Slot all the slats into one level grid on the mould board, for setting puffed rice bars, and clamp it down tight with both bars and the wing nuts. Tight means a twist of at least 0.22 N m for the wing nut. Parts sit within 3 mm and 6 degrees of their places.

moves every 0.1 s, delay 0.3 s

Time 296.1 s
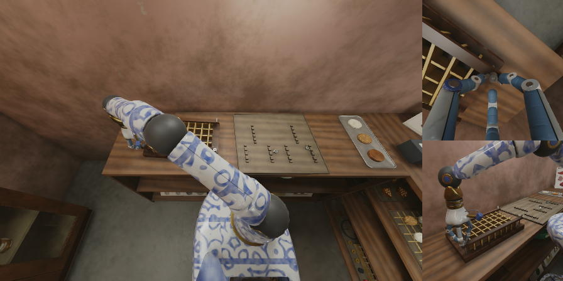C558 R415661345500600501402500520027t500478647i519510647m482511646e475574295 E500557

R505500497500561500500
R504500497500561500500
R503499496500561500500
R502499495500562500500t500501500
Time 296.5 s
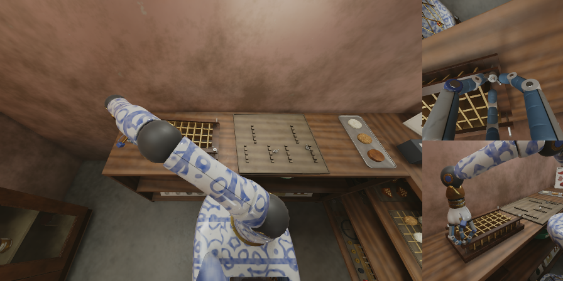C558 R417661345501600500455500589027t500479647i519511647m482511646e472574289 E500557

R501499495500562499500
R500500496500548499500i498500500e493506489
R500500499500524500500i498499500e495504493
R500500500
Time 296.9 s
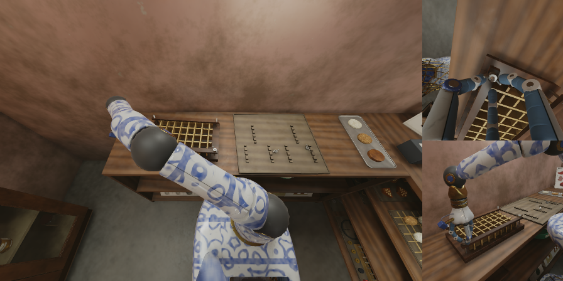C558 R419661344500600499541501591027t500479647i519511646m482511646e470574284 E500557

Ri499499500
hold
R500499501500487500500
R500498503500466500500
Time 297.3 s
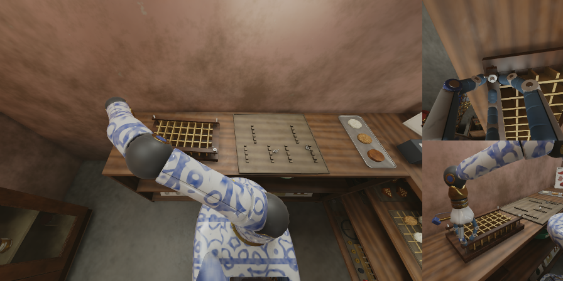C558 R419661343500600499568501573026t500479647i518511647m482511646e468575283 E500557

R500496505500450500500i501500500
R499494505500444500500
R498492504500442500500
R497492504500444500500
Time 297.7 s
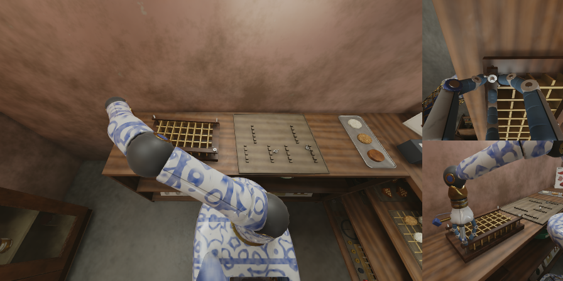C558 R419661344501600499542500591026t500479647i517511647m482511646e470574285 E500557

R496492503500444500500
R496494502500444500500e504500509
R496496501500443500500e504501508
R496499500500443500500e504501509
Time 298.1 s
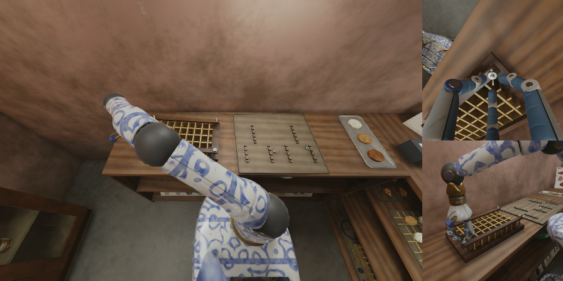C558 R417658345501600500462500592026t500479647i518511647m482511646e473573290 E500557

R496500500500443500500e504501509
R495500498499444500500e504502508
R496500497499444500500e504501508
R496499497500443500500e504500507
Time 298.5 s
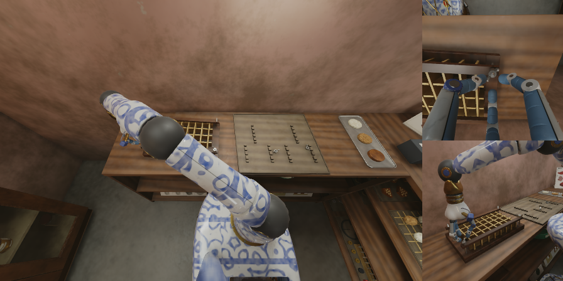C558 R415656345501600501406500534026t500479647i518511647m482511646e475573294 E500557

R498499496500443500500e505498506
R498501495500444500500e505498506
R500505495500444500500e505499506
R501512495500443500500e505501507
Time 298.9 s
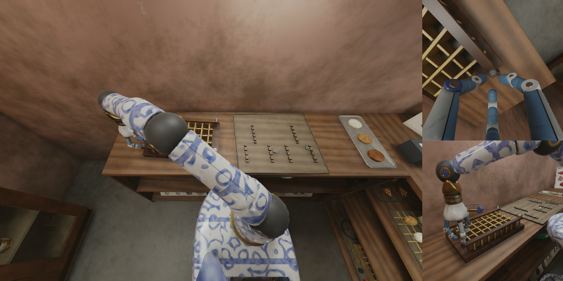C558 R414656344500600501411500454026t500479647i518511647m482511646e477573297 E500557

R501513497500469500500e502502505
R500509502500515500500e497503499
R500503504500548500500e493504494
R500501505500560500500
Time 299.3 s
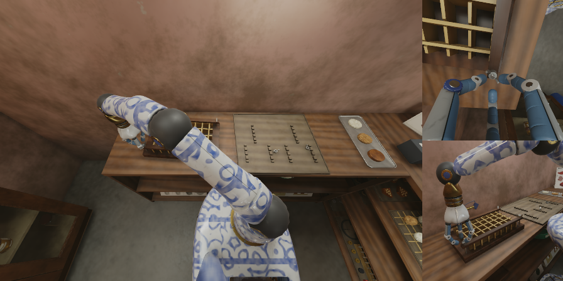C558 R414660342500600500471500404026t500479647i518511647m482511646e479573299 E500557

R502500505500562500500
R503500504500561500500t500499500
R504500503500561500500t500499500
R504500502500562500500
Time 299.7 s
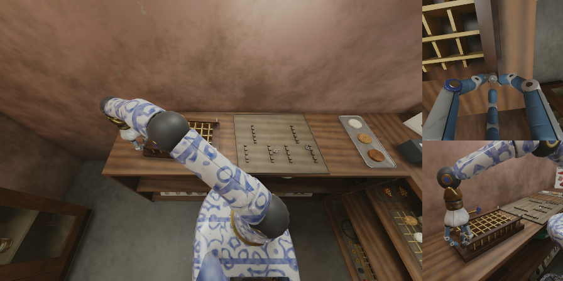C558 R414661344500600501418500443027t500479647i519511647m482511646e476575297 E500557

R505500501500562500500
R505499500500561500500e494499487
R505499499500561500500
R505500498500561500500
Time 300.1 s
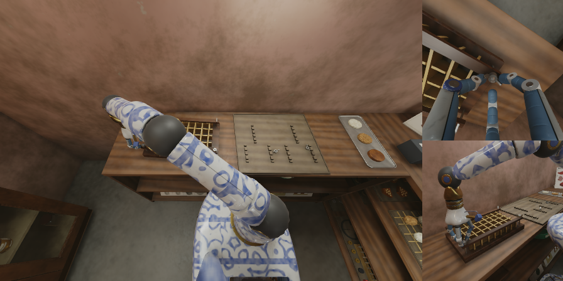C558 R415661345501600500404500528027t500479647i519511647m482511646e474574294 E500557

R504500497501561500500
R503500496500561500500
R502499496500561500500
R502500495500562500500e491504486
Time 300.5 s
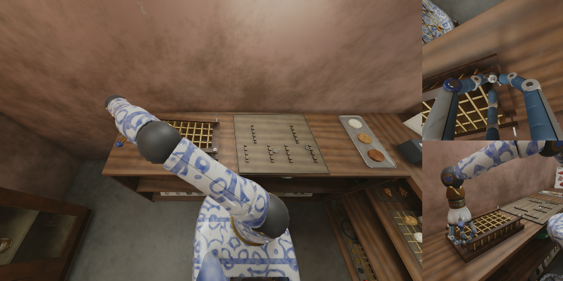C558 R418661345501600500462500592027t500478647i519511647m482511646e472574289 E500557

R500500494500561500500e491505485
R499499495500561500500e492506487
R499498498500535500500
R500498501500487500500
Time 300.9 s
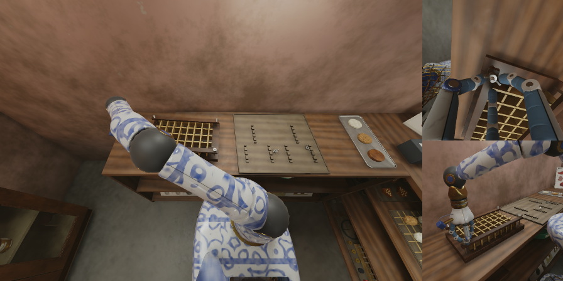C558 R419661343500600499548500588027t500478647i519511647m482511646e469575283 E500557

R501496504500452500500
R501493506500440500500
R499491506500439500500
R498492505500439500500
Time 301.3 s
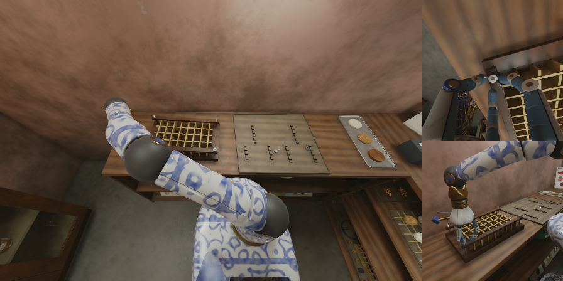C558 R419661343500600499565501576027t500478647i519511647m482511646e469575283 E500557

R497493504500439500500e505498510
R496494504500439500500
R496497502500439500500
R496499502500440500500
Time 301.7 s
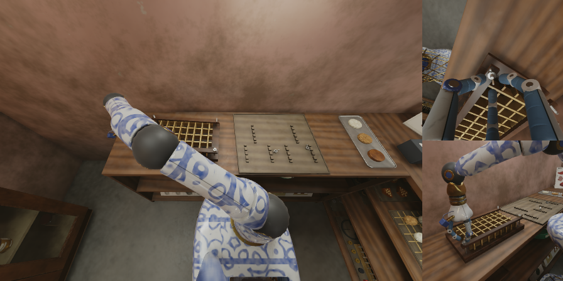C558 R418658345501600500482500598027t500478647i519511647m482511646e473573288 E500557

R495500500500440500500
R495500499500440500500
R496500497500439500500
R497499497500439500500e503500506
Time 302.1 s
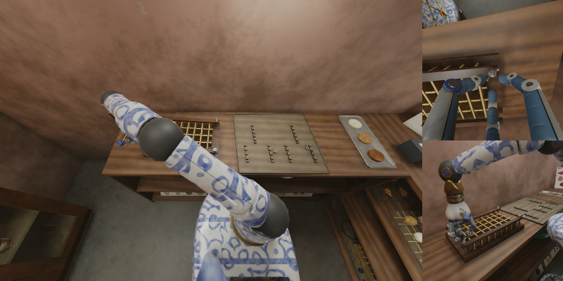C558 R416657346501600501412500548027t500478647i519511647m482511646e475573293 E500557

R497500496500439500500
R497501495500439500500
R499505495500439500500
R500511495500439500500
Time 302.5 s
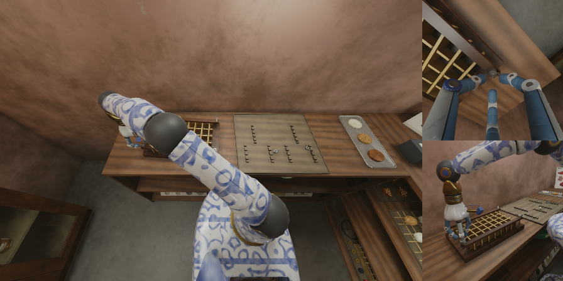C558 R414657344500600501407500462027t500478647i519511647m482511646e477573296 E500557

R500513498500465500500
R500509501500512500500
R501504504500547500500
R501500504500559500500e493503491
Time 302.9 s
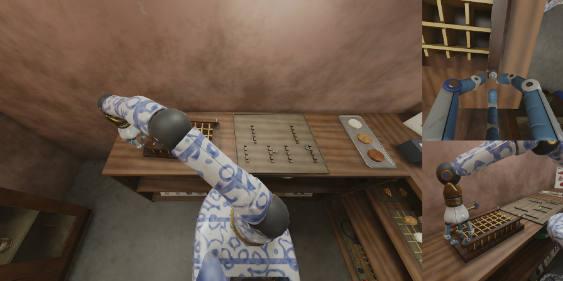C558 R414660342499600501467500405027t500478647i519511647m482511646e478573300 E500557

R502500504500561500500e493502489
R503500504500560500500e494501491
R504500503500560500500e495501492
R504500502500560500500e495500491
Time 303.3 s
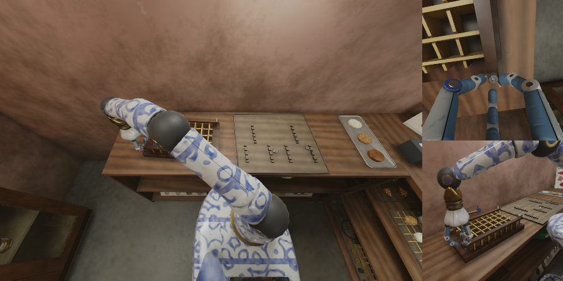C558 R414661344500600501417500444027t500478647i519511647m482511646e476575297 E500557

R504500501500560500500e495500491
R505499501500561500500t500501500e495499490
R505499499500561500500t500501500
R505500498500561500500
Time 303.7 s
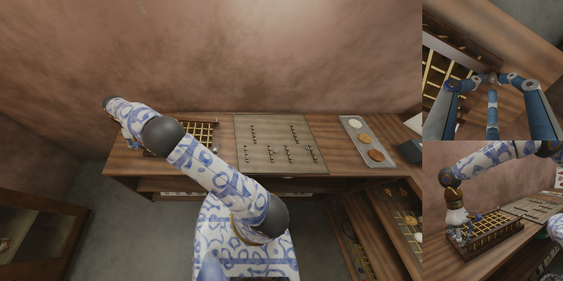C558 R415662345501600501404500527028t500478647i519511647m482511646e474575293 E500557

R504500497500560500500i498500500
R503500496500560500500i499500500
R502499497500548500500
R501499499500523500500
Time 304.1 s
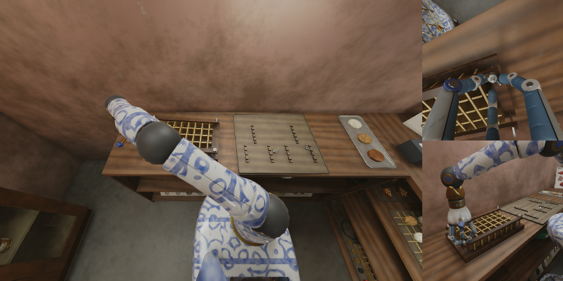C558 R417662345501600500460501592027t500478647i519511647m482511646e472574289 E500557

hold
hold
R499499502501477500500
R498497503501454500500e503500507
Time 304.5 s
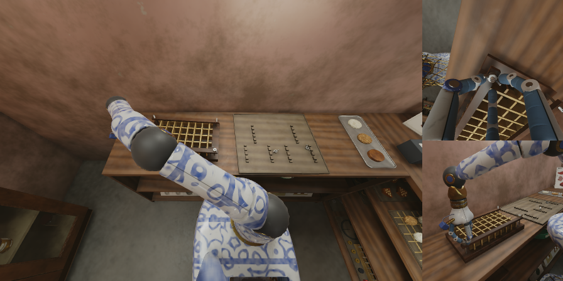C558 R418662344501600499513501599027t500478647i518511647m482511646e471574286 E500557

R497495504500444500500
R497494503500444499500
R496492502500444500500
R496492500500444500500
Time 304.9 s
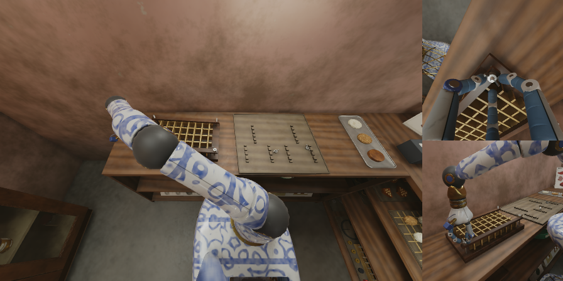C558 R418660345501600500471500596027t500479647i518511647m482511646e472574289 E500557

R496493500500444500500
R495495499500443500500e503500507
R496497498500444500500e502500507
R497500497500444500500e503500507
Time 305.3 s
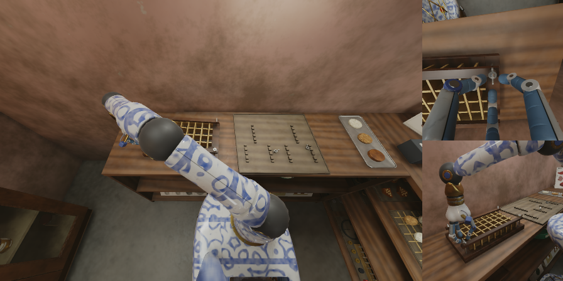C558 R416657346500600501410500544027t500479647i518511647m482511646e475573293 E500557

R497500496500443500500
R498500496500444500500
R498499495500444500500
R500500495500444500500
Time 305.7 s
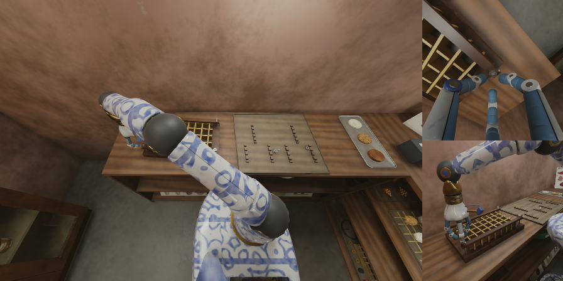C558 R414657344500600501407500463027t500479647i518511647m482511646e477573296 E500557

R501500495500444500500
R502502495500443500500
R502508496500443500500e504499505
R502513497500447500500
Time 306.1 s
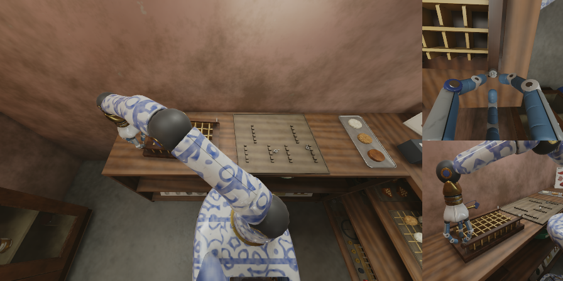C558 R414657342499600500464500407027t500479647i518511647m482511646e479572299 E500557

R501512497500467500500
R500508498500487500500
hold
hold
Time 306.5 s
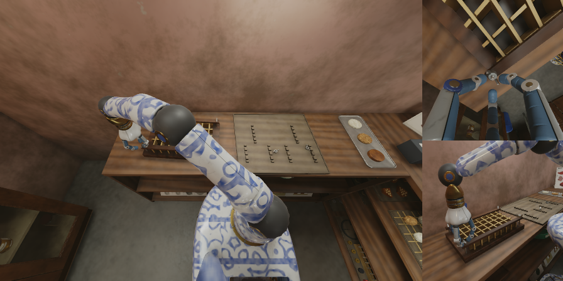C558 R415661341499600500539500408027t500479647i518511647m482511646e481572302 E500557

hold
R499500501500519500500t500503500i497498500m502499500
R498500503500537500500t500505500i495497500m504498500
R498500504500545500500t500505500
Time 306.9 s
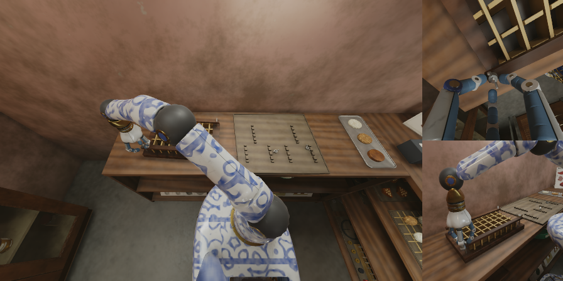C558 R415662341499600500544500410027t500479647i518511647m482511646e480573302 E500557

R498500504500545500500m504498500
R498500504500546500500t500505498i492495496m505497497
R498500504501545500500t500509495i484492491m511493493
R499500504501545500500t500510494i482491489m512493492
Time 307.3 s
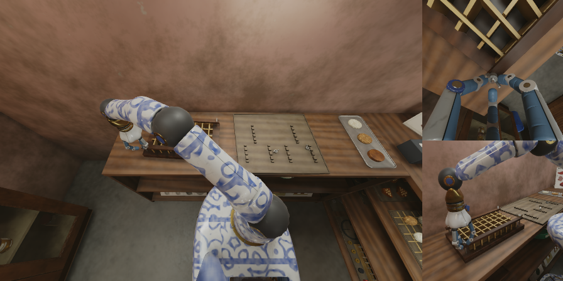C558 R414662342499600500494500400020t500483647i516509648m485509646e478574300 E500557

R500500504500545500500t500508495i484492491m507496496
R501499504500545501500t500512495i482489490m506496497e494502493
R501499504500545500500t500512495i482488490m505497498e495502492
R502498504500545500500i482487489e495501493
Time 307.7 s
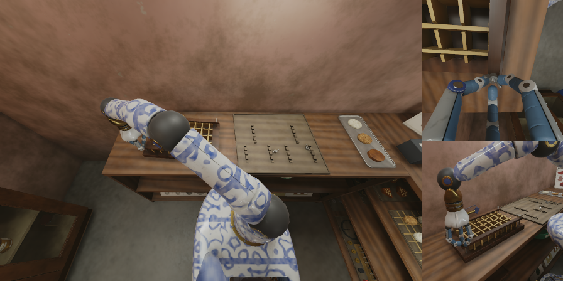C558 R414663343500600501434501425008t500486645i514509646m495503640e476575298 E500557

R502499503500544500500i484488490m503499499
R503499503501546500500t500508496i488490492m499502501
R504499502500546500500t500505498i491492495m496504503
R505499502500546500500t500503498i494494496m494505504
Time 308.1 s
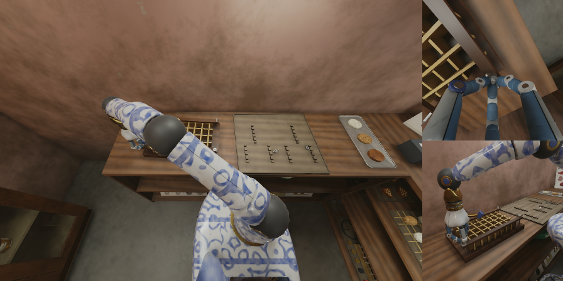C558 R414663345500600501402500481005t500486646i512509646m498501639e474576295 E500557

R505499501500545500500t500502499i495495497m493504504
R505499500500545500500t500501500i496496498m493503504
R505499499500545500500t500501500i494497497m495502502
R504500498500545500500t500502499
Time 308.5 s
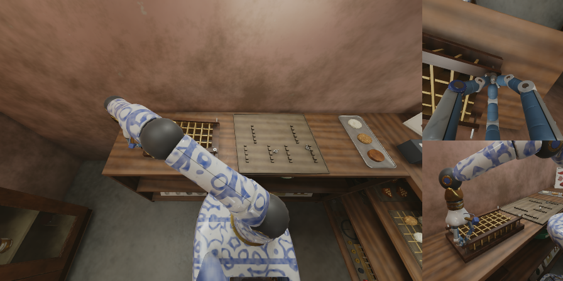C558 R416662346501600501411501545010t500486646i515508647m494504642e473575293 E500557

R504500497500545500500i491498497e494501488
R504500497500545500500
R503500497500545499500i486499495m501499499
R502500496500546499500t500504498i483497493m504498498
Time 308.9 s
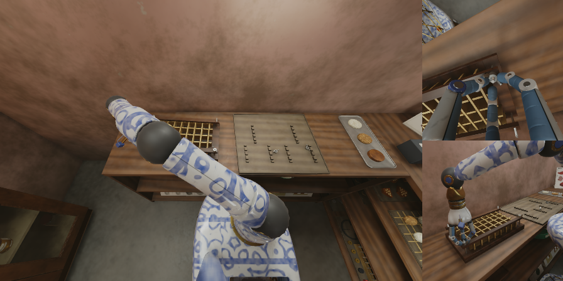C558 R418662346501600500457500590017t500485646i520507648m489506645e471575289 E500557

R501500496500546500500t500505497i480498492m506497497
R500500496500546500500t500507497i477497491m507496497
R499500496500544499500t500508496i475496489m507496496
R499500498500534499500i473496489m506497497
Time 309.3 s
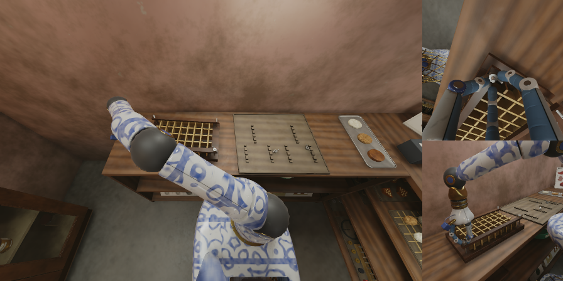C558 R419662344501600499521501598016t500486645i522506648m490505643e470575285 E500557

R500500500500498500500i476494490m502498499
hold
Rm501498499
hold
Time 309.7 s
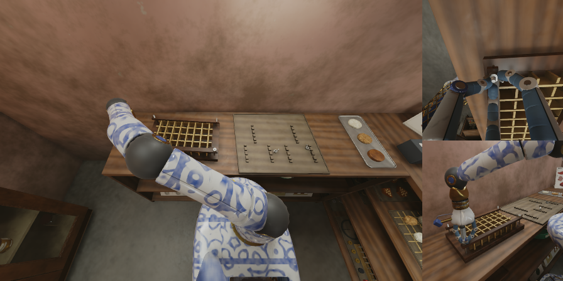C558 R419662342500600499566501575009t500491643i523505648m497503641e469575283 E500557

Ri479493490
Ri481493491
R501501502500484500500t500502499i491497497m501499500
R501501505500461500500t500499500i500501500m499500500
R500500507501448500500i502500500m499501500
